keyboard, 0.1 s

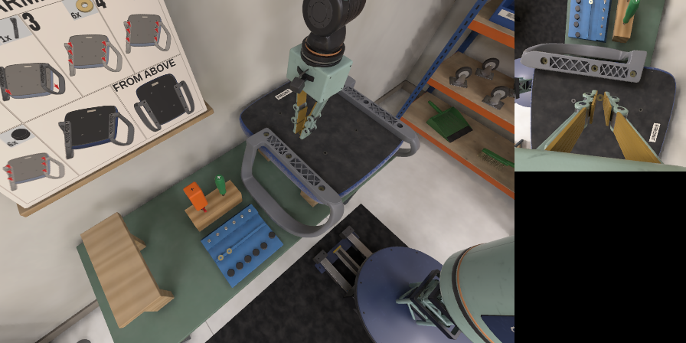R 132 560 474, -1 100 -1, -62 0 78, 17. Base. Camera 841, -1 87 50, 100 1 0

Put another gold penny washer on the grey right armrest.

> d14 f1 w19 x5
